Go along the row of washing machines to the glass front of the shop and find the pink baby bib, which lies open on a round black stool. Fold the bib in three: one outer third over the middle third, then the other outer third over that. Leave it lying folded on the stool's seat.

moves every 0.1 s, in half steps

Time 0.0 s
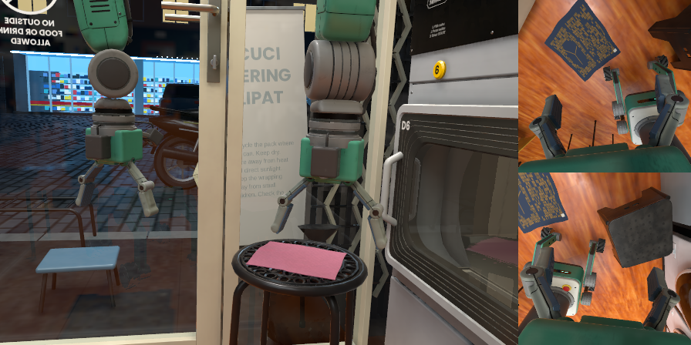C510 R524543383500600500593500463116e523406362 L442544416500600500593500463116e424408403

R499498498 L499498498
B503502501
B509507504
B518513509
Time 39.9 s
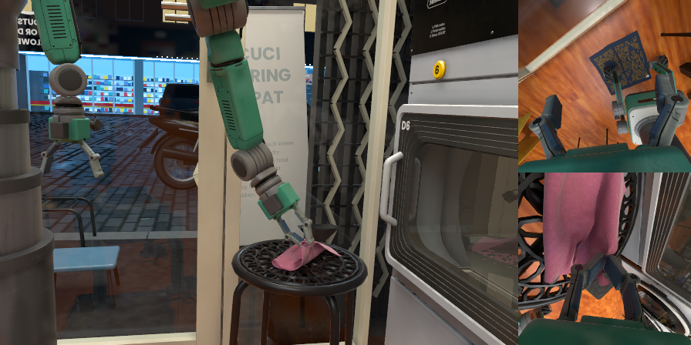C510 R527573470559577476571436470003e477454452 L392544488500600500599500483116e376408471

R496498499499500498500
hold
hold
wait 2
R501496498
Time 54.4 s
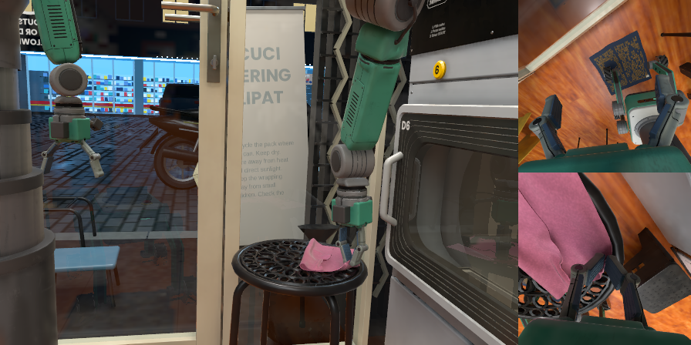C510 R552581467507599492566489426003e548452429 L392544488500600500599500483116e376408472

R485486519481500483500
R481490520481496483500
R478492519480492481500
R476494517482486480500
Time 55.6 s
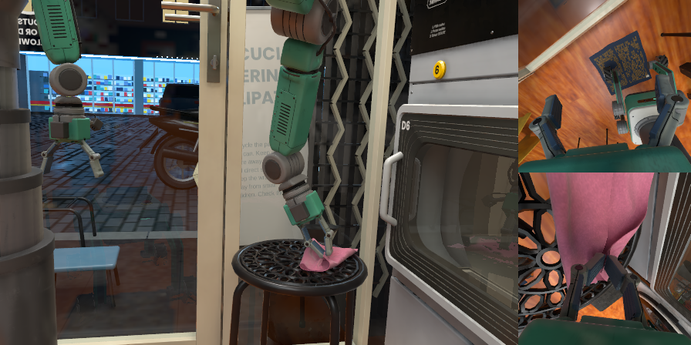C510 R539580475548586483581449472003e518457447 L392544488500600500599500483116e376408471

R479498498497464490500
R478498496499464490500
R479498491499466490500
R480498489500466492500
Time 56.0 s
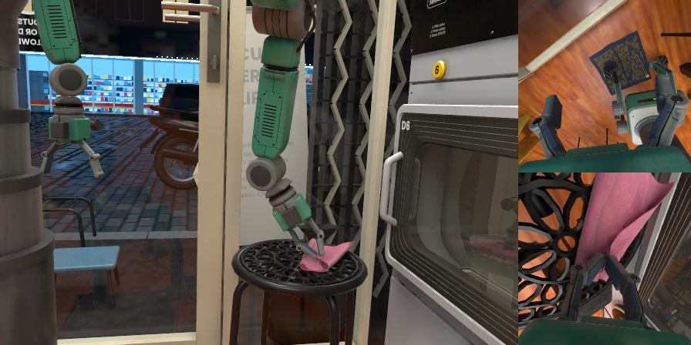C510 R534581474557582496582443494003e509455450 L392544488500600500599500483116e376408471

R483498490500466492500e467498507
R483496490500466492500e471500506
R485496490500466494500
R488498489501466496500
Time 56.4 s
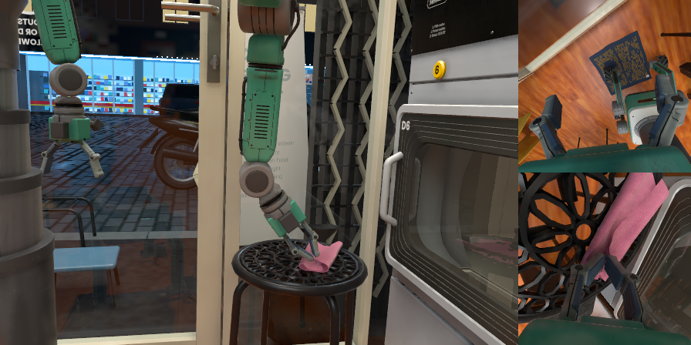C510 R531581472560579512578439515003e501454452 L392544488500600500599500483116e376408471

R490498486501468496500
R492498486501468496500e496506499
R493496490501470496500
R496498493501482498500
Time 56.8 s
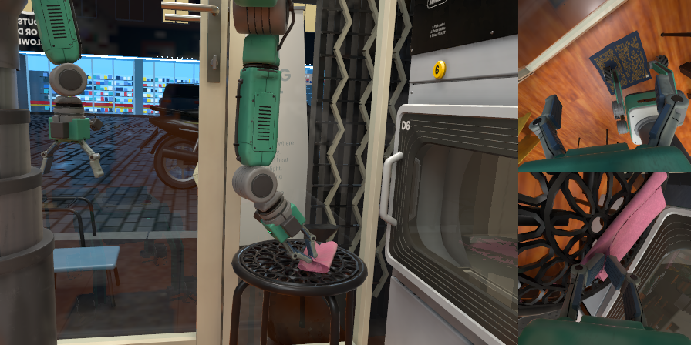C510 R530581470558578525571437531003e499454452 L392544488500600500599500483116e376408471

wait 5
R500496500
hold
hold
R496496499501512502500
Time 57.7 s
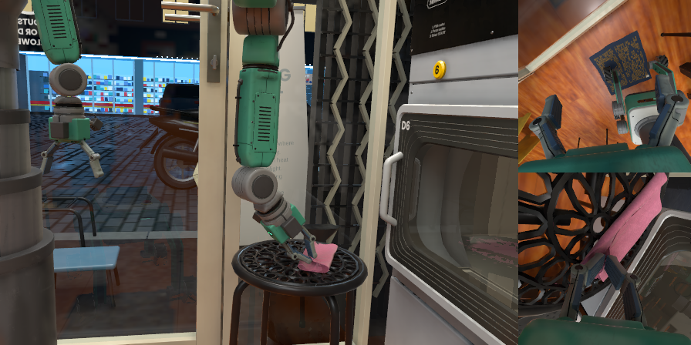C510 R529581470558577526570437532003e498454452 L392544488500600500599500483116e376408471

R491496498501524502500
R491496498500528500500
R491498496500530500500
R491498498500528500500
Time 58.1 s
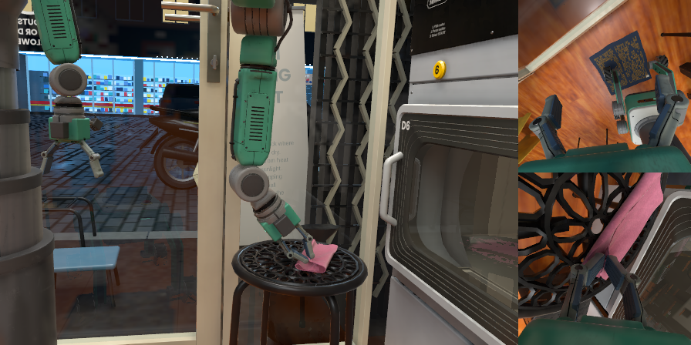C510 R528581470561578516575437520003e498454452 L392544488500600500599500483116e376408471

R493496498500524500500
R497496497500514500500
hold
hold
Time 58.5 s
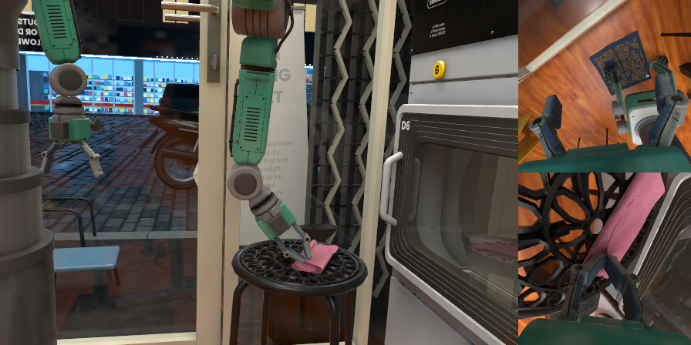C510 R527581469562578507577437509003e499455452 L392544488500600500599500483116e376408471

hold
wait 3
R499490498
R499486498
R495486495
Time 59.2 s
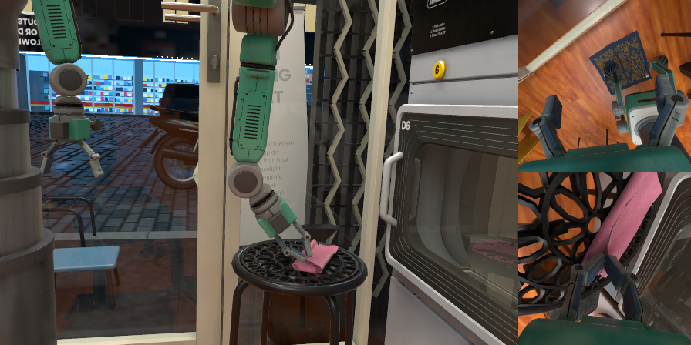C510 R527580469562578507577437509003e499454452 L392544488500600500599500483116e376408471

R492490494
R492494494
R492496494
hold
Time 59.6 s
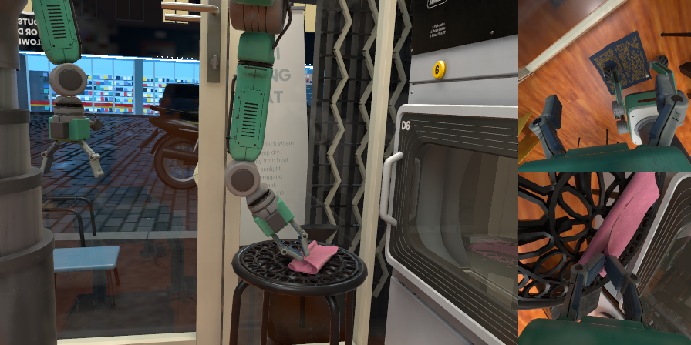C510 R525579468562578508577437509003e498453453 L392544488500600500599500483116e376408471

hold
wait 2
R506494498499500498511
R510490499499500498523
R508488500
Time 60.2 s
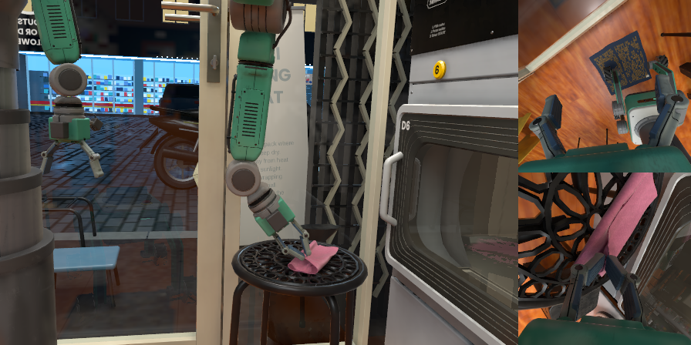C510 R526579468563577507577437509003e498452453 L392544488500600500599500483116e376408471

R502488499500500500525
R493488498499500504500
R484488496500500508500
R480488495499500511500
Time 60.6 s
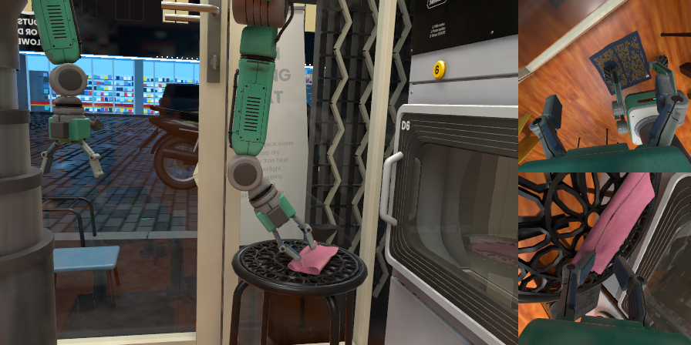C510 R525577468560579507579439509028e499449453 L392544488500600500599500483116e376408471

R481488497499500511500
hold
R497496497499500502500
hold
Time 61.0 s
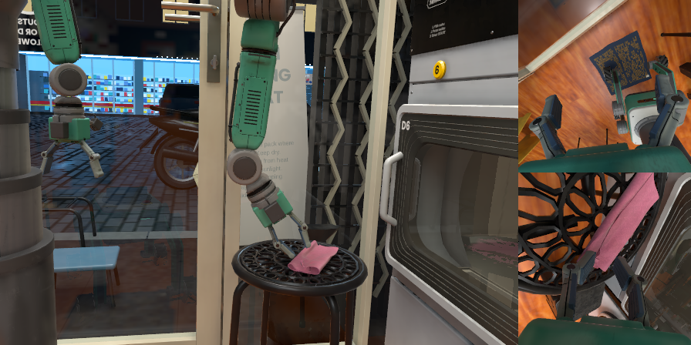C510 R523576468556582507582443510028e500447454 L392544488500600500599500483116e376408471

hold
R498484499502508508513
R499472498502516516532
R504464499502520522500e559454494
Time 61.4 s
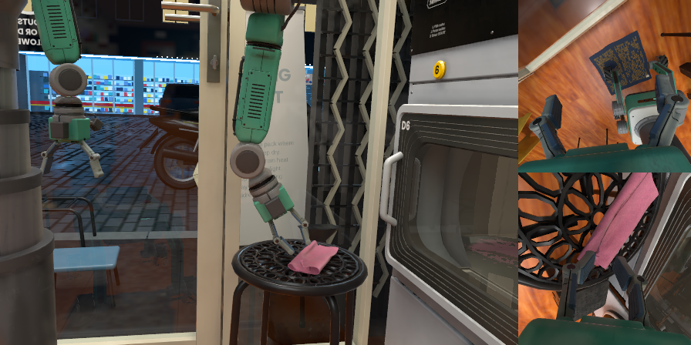C510 R523574468553585505585447506028e503442454 L392544488500600500599500483116e376408471

R503464497501522525540e568456489
R506462498501524527540
R508460498501524527540
R510460497501524527531
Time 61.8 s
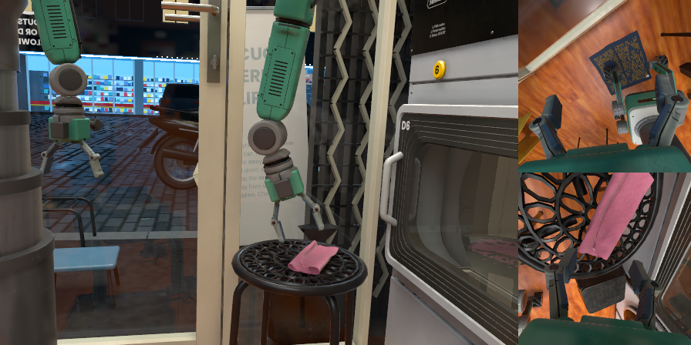C510 R524566468536593498593464490074e518432451 L392544488500600500599500483116e376408471

R512462497501524525527
R512468497502520520500
R508476498502514516500
R504486499501508510500
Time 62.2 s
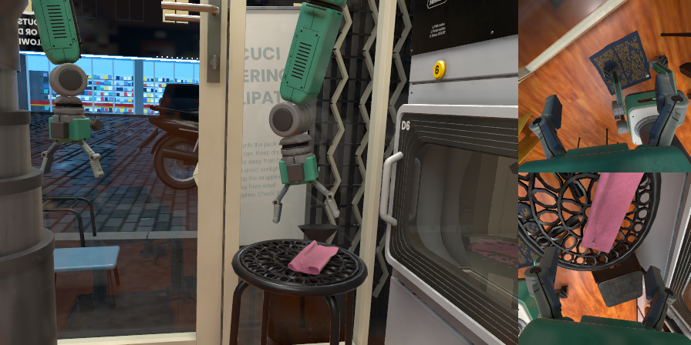C510 R527559467518598495595482474110e531426445 L392544488500600500599500483116e376408471

hold
hold
R497496497
hold
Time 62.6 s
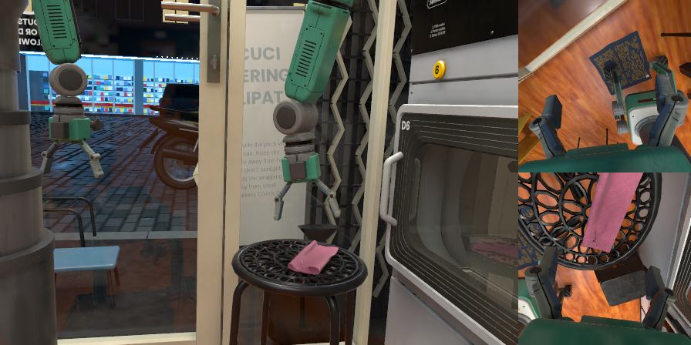C510 R527559467516599494595483473110e533425444 L392544488500600500599500483116e376408471

hold
hold
hold
hold
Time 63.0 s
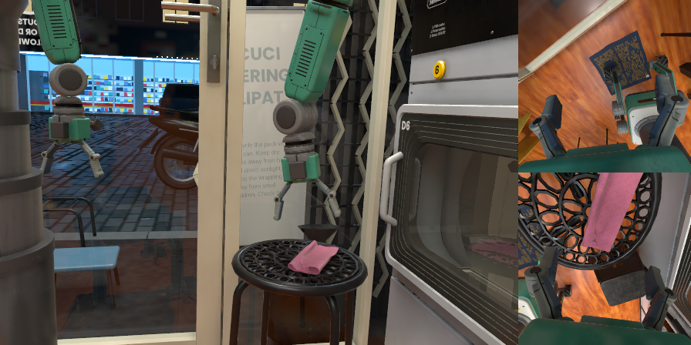C510 R527559467516599494595483473110e533425444 L392544488500600500599500483116e376408471

hold
hold
hold
hold
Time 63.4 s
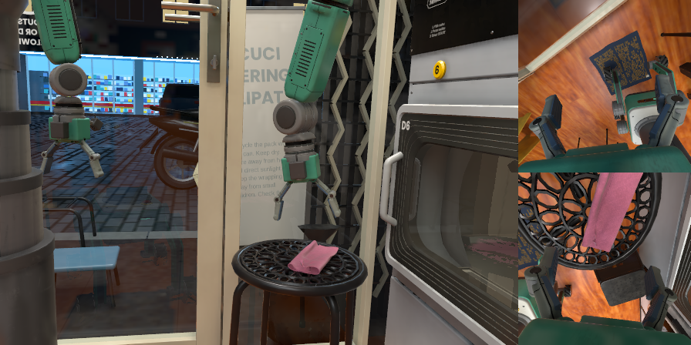C510 R527559467516599494595483473110e533425444 L392544488500600500599500483116e376408471

done
